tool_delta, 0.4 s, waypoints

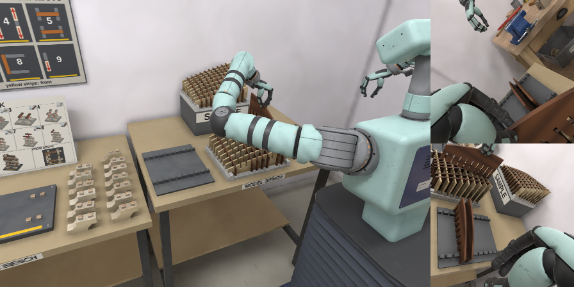R 662 389 1077, 0 100 -1, -90 0 45, 13, tips 13 26 105, 18 52 106, 3 52 106. L 214 427 1012, 7 100 4, -92 8 -39, 2, tips 13 -32 104, 18 -46 105, 3 -46 105. Base. Camera 658, 2 52 85, 100 -4 0

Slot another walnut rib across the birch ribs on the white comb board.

R500500500500500500501t500500500i500500500m500500500 L500501509500500500498t501491497i499506498m501503499
